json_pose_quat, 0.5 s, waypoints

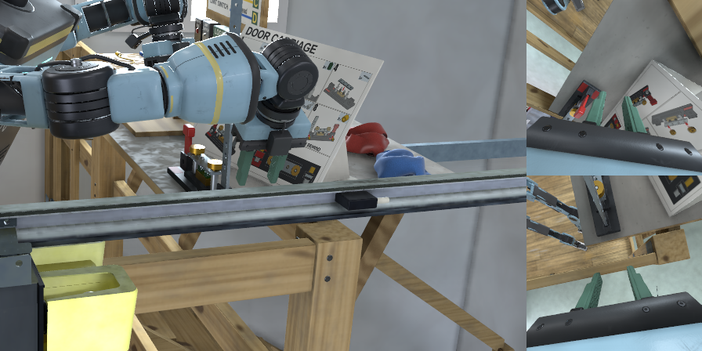R 594 -198 108, -18 33 -93, 88 48 0, 45. L 394 199 125, 24 -16 -96, 55 83 0, 30. Base. Camera 674 -1553 555, -5 95 -31, 99 8 8
{"right": {"position": [0.594, -0.198, 0.108], "rotation": [0.165, -0.500, -0.845, -0.099], "gripper": 0.045}, "left": {"position": [0.394, 0.199, 0.125], "rotation": [0.142, 0.286, 0.947, -0.044], "gripper": 0.030}, "base": [0.000, 0.000, 0.000]}

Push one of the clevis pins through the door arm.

{"left": {"position": [0.372, 0.294, 0.115], "rotation": [0.136, 0.125, 0.983, -0.019]}}
